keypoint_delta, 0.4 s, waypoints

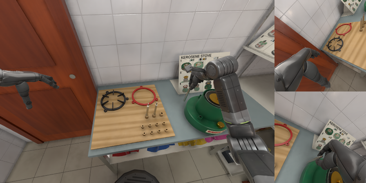R 304 403 443, 0 100 3, 14 -3 99, 1, tips 15 34 124, 16 56 126, 6 44 66, -10 41 58, -22 41 53. L -384 319 295, 0 100 1, -34 1 -94, 96, tips 15 12 123, 21 -106 124, 4 -106 125, -13 -107 122, -28 -104 102. Base. Head 5 45. Camera 632, 0 71 70, 100 0 0

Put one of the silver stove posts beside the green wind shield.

R629471550499500506509500493t501506498i501494498m500500500r500500500l501500500 L500500500t500500500i500500500 B500500500
